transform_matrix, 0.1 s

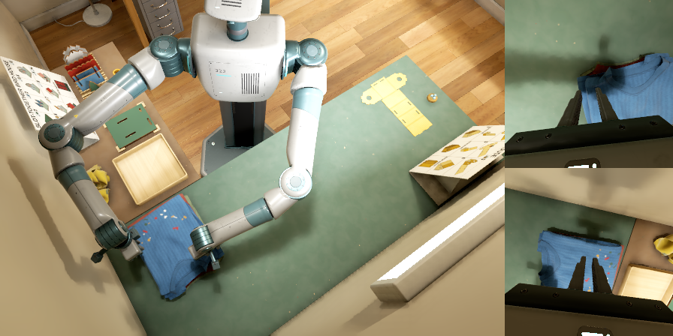R 673 -351 202, 0 0 -100, -79 -62 0, 16. L 665 -96 107, 0 0 -100, 57 -82 0, 34. Base. Camera 833 53 1452, -35 0 -94, -2 100 1
right matrix: 0.618 -0.786 -0.001 0.673 -0.786 -0.618 -0.003 -0.351 0.002 0.003 -1.000 0.202; gripper: 0.016
left matrix: 0.819 0.573 0.000 0.665 0.573 -0.819 0.001 -0.096 0.001 -0.001 -1.000 0.107; gripper: 0.034
base: 0.000 0.000 0.000

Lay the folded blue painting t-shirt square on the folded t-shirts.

right matrix: 0.618 -0.786 -0.001 0.672 -0.786 -0.618 -0.003 -0.352 0.002 0.003 -1.000 0.202
left matrix: 0.807 0.590 0.002 0.659 0.590 -0.807 0.004 -0.097 0.004 -0.002 -1.000 0.089
